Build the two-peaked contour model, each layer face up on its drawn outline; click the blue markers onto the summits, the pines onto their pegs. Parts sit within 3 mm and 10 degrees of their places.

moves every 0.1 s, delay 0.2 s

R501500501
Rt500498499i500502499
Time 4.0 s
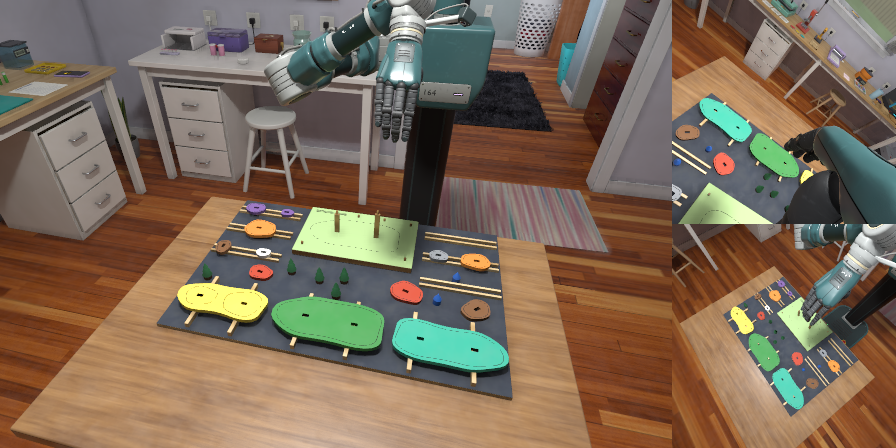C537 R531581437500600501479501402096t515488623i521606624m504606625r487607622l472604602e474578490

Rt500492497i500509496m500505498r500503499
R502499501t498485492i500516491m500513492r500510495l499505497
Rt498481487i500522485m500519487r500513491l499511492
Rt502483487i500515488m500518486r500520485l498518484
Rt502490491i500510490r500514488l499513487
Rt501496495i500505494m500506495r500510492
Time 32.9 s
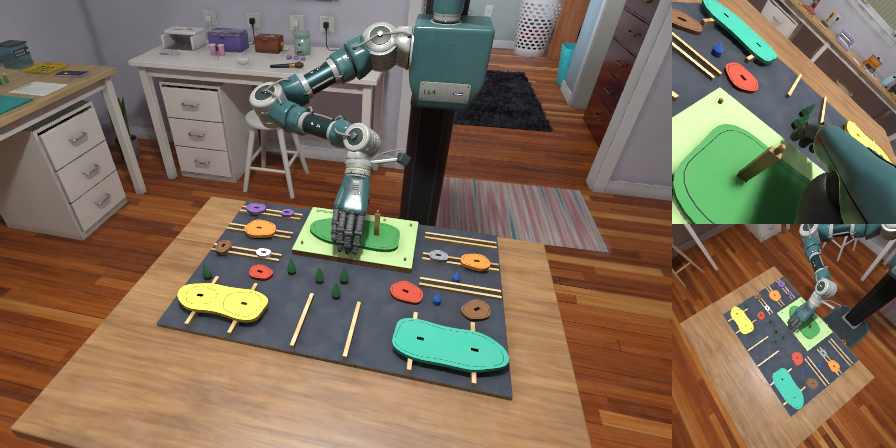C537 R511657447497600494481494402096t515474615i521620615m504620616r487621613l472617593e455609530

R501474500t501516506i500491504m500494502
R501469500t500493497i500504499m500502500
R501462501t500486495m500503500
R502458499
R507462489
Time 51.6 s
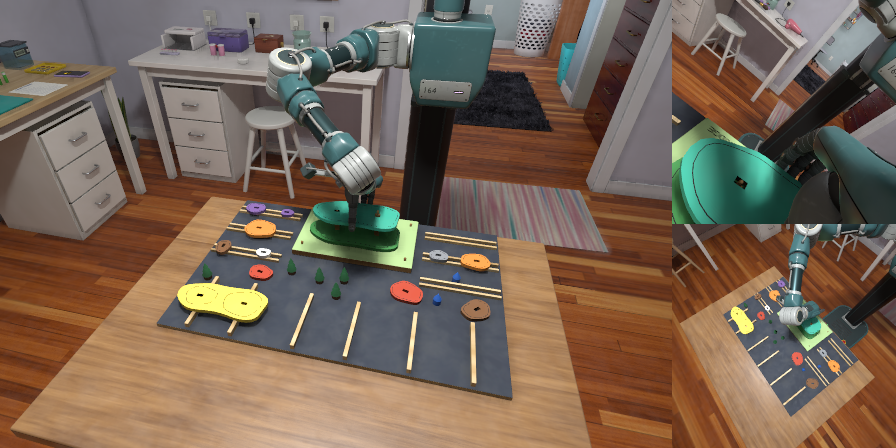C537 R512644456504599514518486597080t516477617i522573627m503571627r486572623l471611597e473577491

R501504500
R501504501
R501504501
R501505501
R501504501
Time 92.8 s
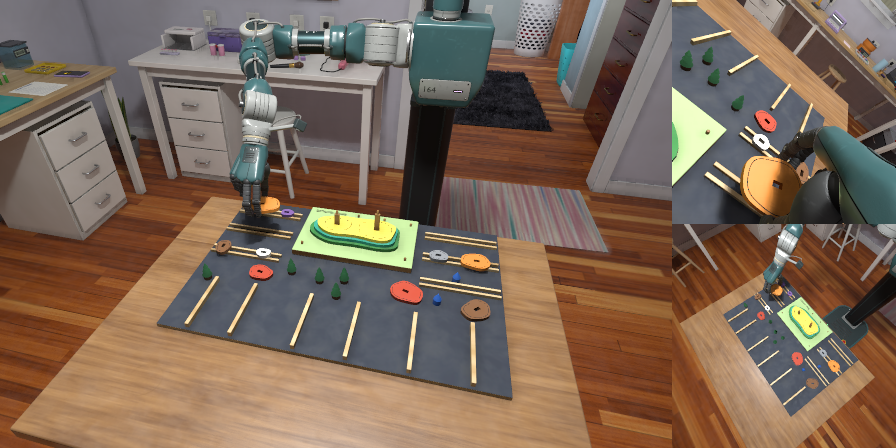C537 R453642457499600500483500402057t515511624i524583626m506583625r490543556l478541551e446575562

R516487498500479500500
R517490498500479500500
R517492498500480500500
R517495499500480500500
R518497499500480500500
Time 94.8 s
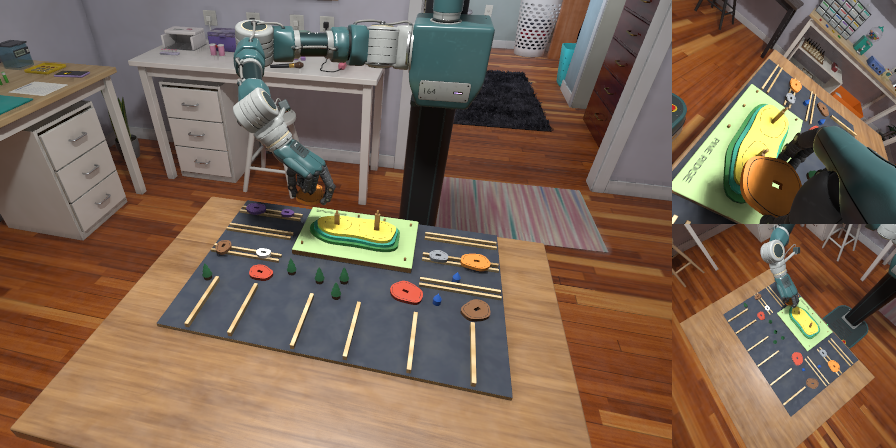C537 R484633453499600500596500471057t515511624i524583626m506583625r490543556l478541551e448570535

R516500499500480500500
R516500499500480500500
R517500499501480500500
R517499498501480500500
R518499498500479500500
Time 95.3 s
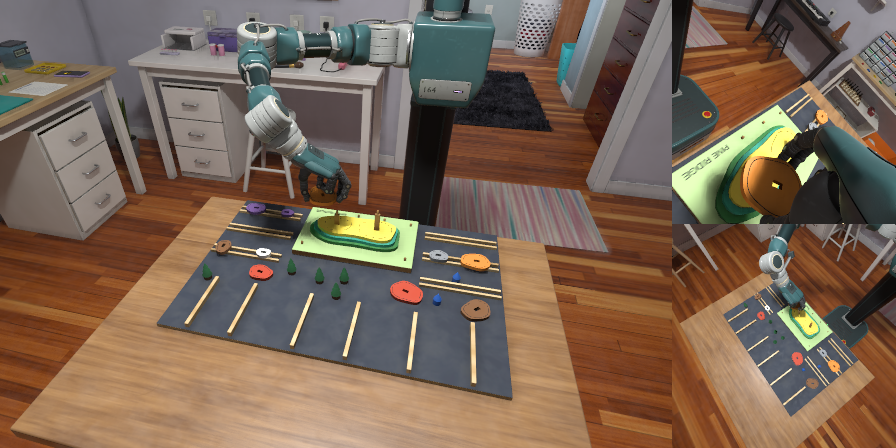C537 R492633452500600500600500510057t515511624i524583626m506583625r490543556l478541551e451570523

R517499499500479500500e512498477
R518499499500480500500e513497477
R518499498500480501500e514498477
R519500498500480501500e515500476
R520500498500480500500e515500478
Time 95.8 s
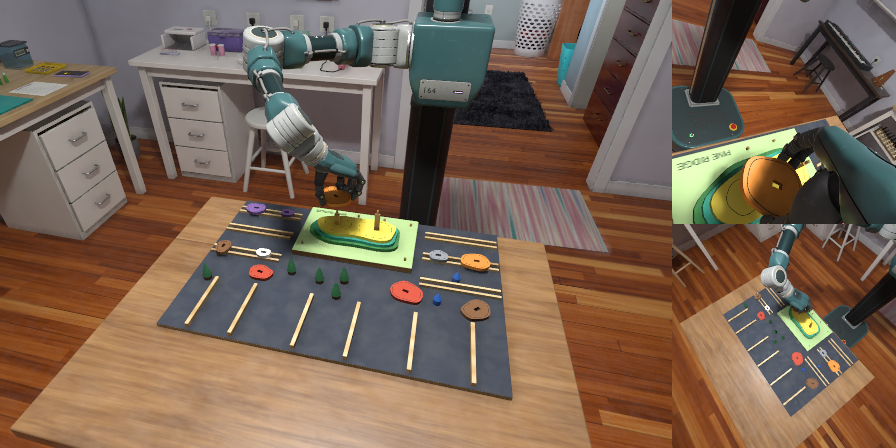C537 R500633451500600500591500542057t515511624i524583626m506583625r490543556l478541551e457569511

R520500498500480500500e516500478
R521500498500480500500e518500476
R522500498500480500500
R523500498500481500500
R523500498500482500500
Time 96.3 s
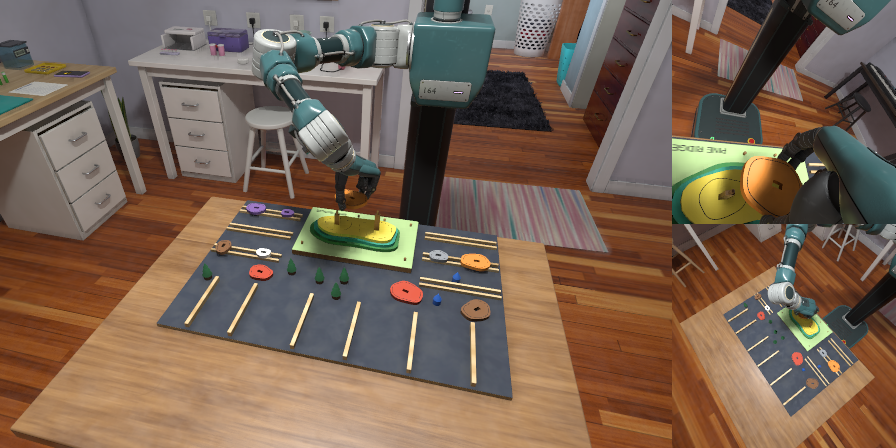C537 R510633449500600500568500574057t515511624i524583626m506583625r490543556l478541551e465569500

R522500498500484501500
R520501498500487501500
R517504499500491500500
R512507500500495500500e510502491
R507507500
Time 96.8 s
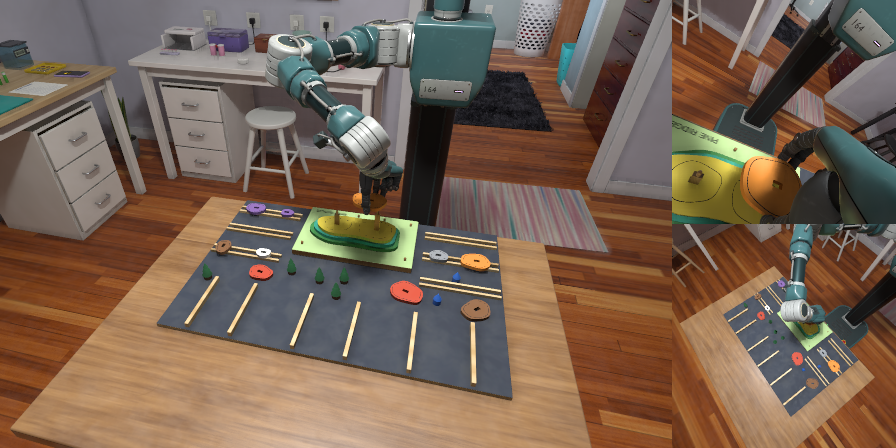C537 R521633447499600500543500590057t515511624i524583626m506583625r490543556l478541551e474569490

R503505500
R501503501
R501501501
hold
hold
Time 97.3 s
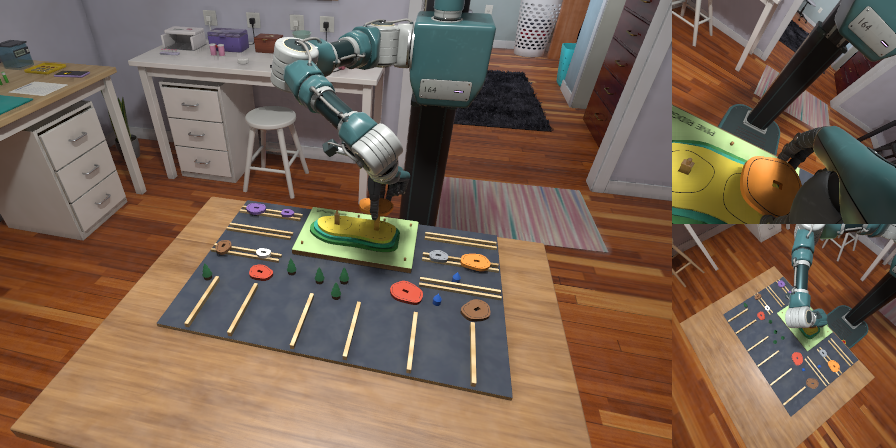C537 R524636447499600500539500592057t515511624i524583626m506583625r490543556l478541551e476570488

hold
R502500501
R502501500
hold
R501501500500500499500
R501503501
R501504501
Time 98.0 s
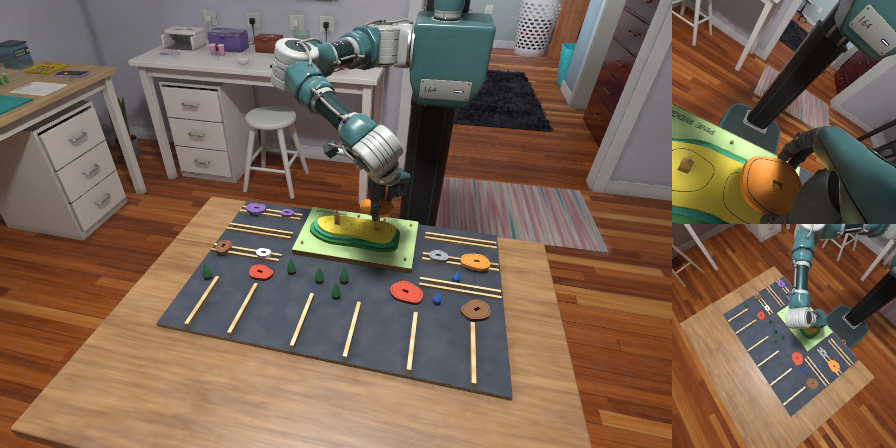C537 R525637447500600500539500592057t515511624i524583626m506583625r490543556l478541551e477570488

R501504501
R502504501
R501505501
R501504501
hold
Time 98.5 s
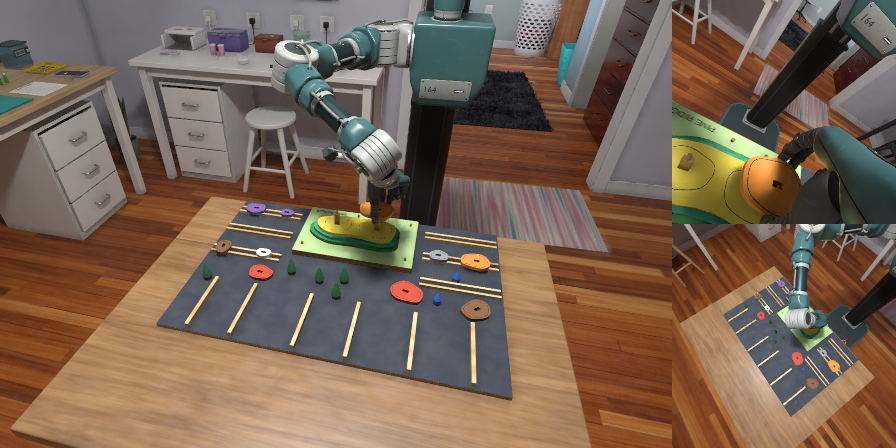C537 R525639447500600500539500592057t515511624i524583626m506583625r490543556l478541551e477572488

hold
hold
R501499501500499501500
hold
R501500501
R501501501
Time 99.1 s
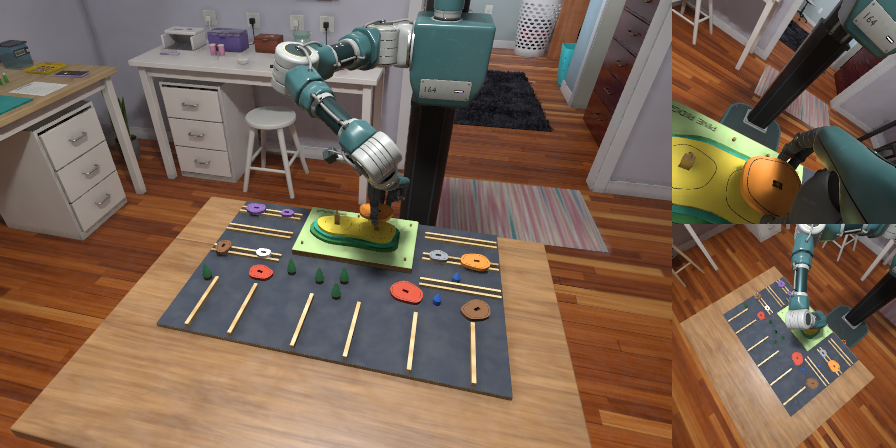C537 R525640447500600500538500592057t515511624i524583626m506583625r490543556l478541551e477572488

R501502501
R501502501
R501503501
R501504501
R501504500
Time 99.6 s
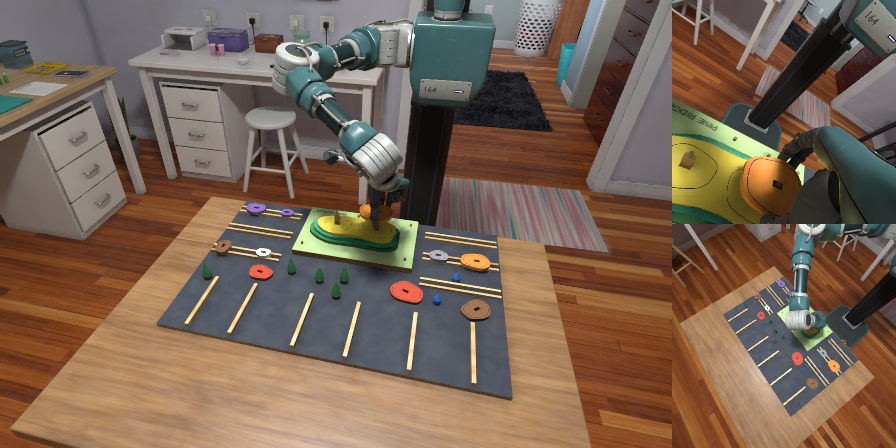C537 R525641447500600500538500592057t515511624i524583626m506583625r490543556l478541551e477573487

R501504500
R502505501
R502505501
R502505501
R501505501
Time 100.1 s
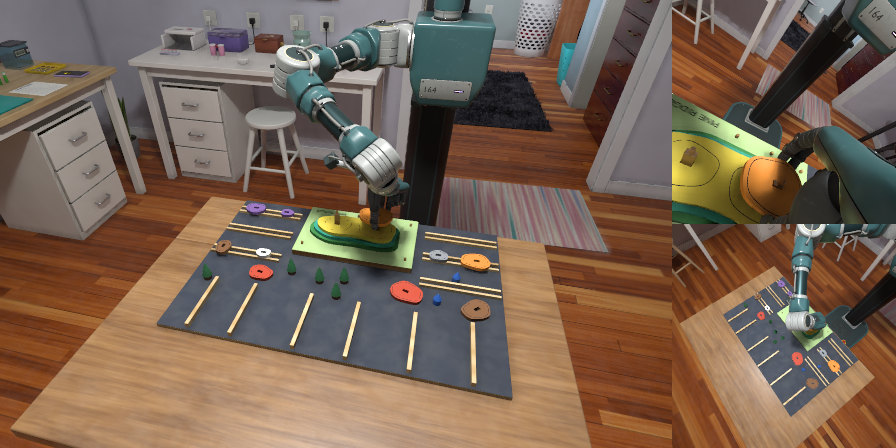C537 R525644447500600500538500592057t515511624i524583626m506583625r490543556l478541551e477574487

R501505501e502501499
R501504501e502501498
R501504500e502502498
R501505501e501503499
R501505501
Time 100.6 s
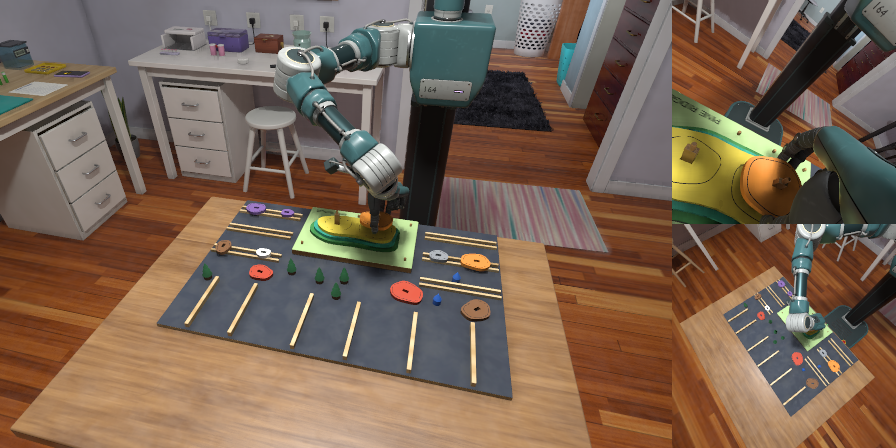C537 R525646447500600500538500592057t515511624i524583626m506583625r490543556l478541551e478575487

R501504501
R501504500
R501504500
R501505501
R501505501
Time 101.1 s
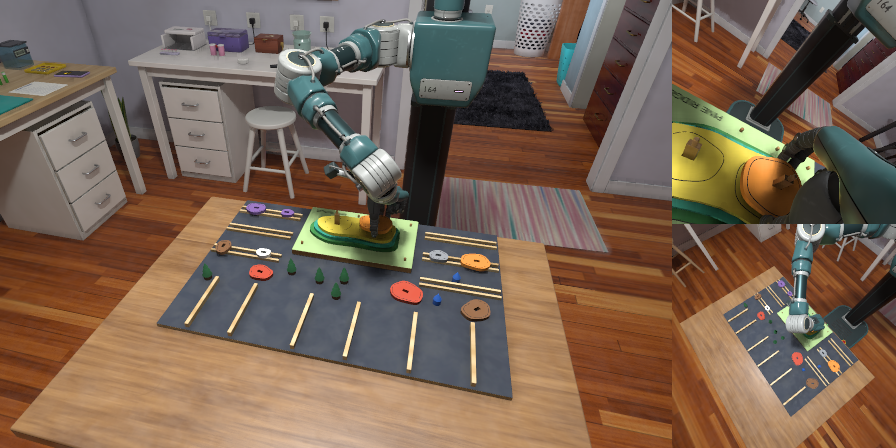C537 R525649447500600500538500592057t515511624i524583626m506583625r490543556l478541551e478576486

R501505501
R501504501
R501499501
hold
hold
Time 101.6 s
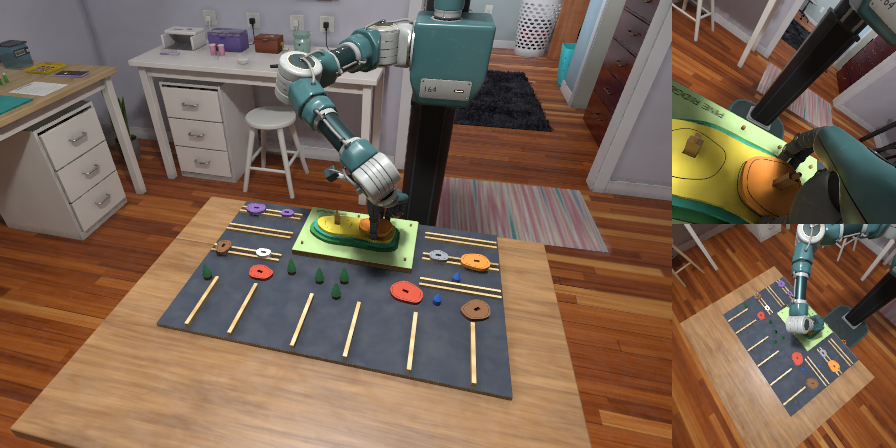C537 R525650447500600500538500592057t515511624i524583626m506583625r490543556l478541551e478577486

hold
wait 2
Rt500509499i499496500m500495499
Rt500502500i500499500m500499500
Rt500499500i500501500m500501500
Rt500499500i500502500m500502500
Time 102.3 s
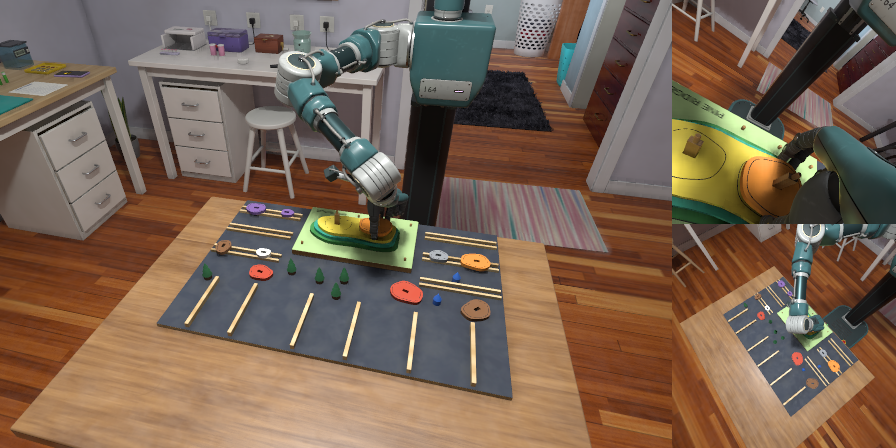C537 R525650447500600500538500592057t515510624i523583626m506583625r490543556l478541551e478577486

Rt500498500i500502500m500502500
Rt500498500i500503500m500503500
Rt500494500i500506500m500506500r500499502l500499502
Rt500494500i500506500m500506500r501497503l501498503
Rt500495500r500499505l501498505
